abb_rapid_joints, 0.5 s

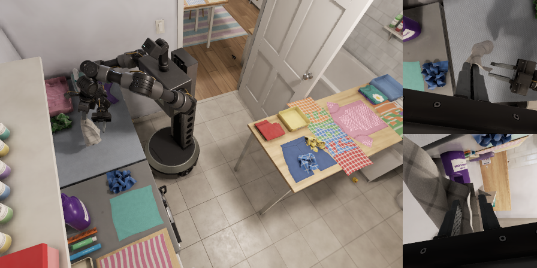R joints 74 36 -97 119 8 -27 73, 553 15 1002, 55 83 -14, -83 55 0, 29. L joints 140 0 -118 75 -70 34 128, 600 51 1211, 38 0 -93, -56 -80 -23, 2. Torso joints 679. Base. Camera 675 984 2238, -42 -38 -83, -77 64 9
T_ROB_R: MoveAbsJ [73.9,36.2,-96.5,119.1,8.3,-27.0,72.7], vmax, fine, tool0;
T_ROB_R: g_MoveTo 28.9;
T_ROB_L: MoveAbsJ [140.1,-0.2,-117.9,75.2,-70.3,34.0,127.5], vmax, fine, tool0;
T_ROB_L: g_MoveTo 1.7;
Set_torso [679.0];
Set_base [0.0,0.0,0.0];

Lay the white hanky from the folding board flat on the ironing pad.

T_ROB_R: MoveAbsJ [73.9,36.3,-96.5,119.2,8.3,-27.0,72.7], vmax, fine, tool0;
T_ROB_R: g_MoveTo 20.3;
T_ROB_L: MoveAbsJ [140.1,-0.2,-117.9,75.2,-70.3,33.9,127.6], vmax, fine, tool0;
T_ROB_L: g_MoveTo 2.8;
